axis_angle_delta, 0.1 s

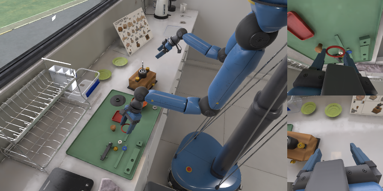R 621 -206 1002, 61 23 -75, 36 -93 0, 94. L 463 429 926, 18 42 -89, -92 39 0, 58. Base. Camera 91 845 1737, 37 -59 -71, -84 -54 1

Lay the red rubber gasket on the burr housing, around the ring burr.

right position: 0.0 0.0 0.0
left position: 1.6 -3.1 2.5; rotation: 0.00 0.01 -1.00 1.5; gripper: 4.8
